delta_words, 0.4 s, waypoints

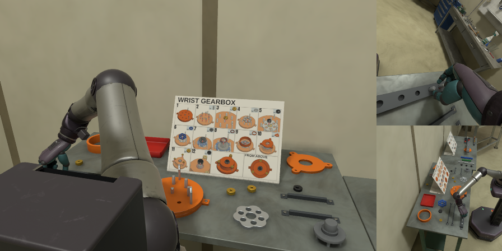R -442 517 845, 0 100 0, -81 0 -58, 10, tips 15 29 124, 15 65 125, 6 43 74, -10 40 66, -22 40 60. Base. Camera 586, -1 36 93, 100 1 0

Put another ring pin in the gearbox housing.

R right 1 down 24 near 1 tipaway 0 close 4t500504500i500495500m500500500r500500500l500500500
